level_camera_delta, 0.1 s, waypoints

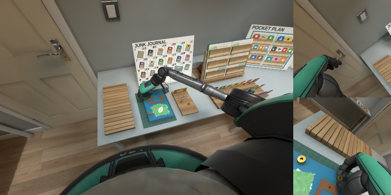R -3 562 377, 1 100 0, -99 1 -15, 7, tips 14 36 123, 23 58 124, 6 59 124, -10 41 58, -21 41 52. L -363 72 242, 0 100 0, 25 0 -97, 96, tips 15 12 123, 21 -106 124, 4 -106 125, -13 -107 122, -28 -104 102. Base. Head -14 54. Camera 579, 1 83 56, 100 -1 0

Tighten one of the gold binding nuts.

R501500499501529501493t503516494i498491497m500492496r500500499l500500500 L500500501500500500500 B501500500 E500499
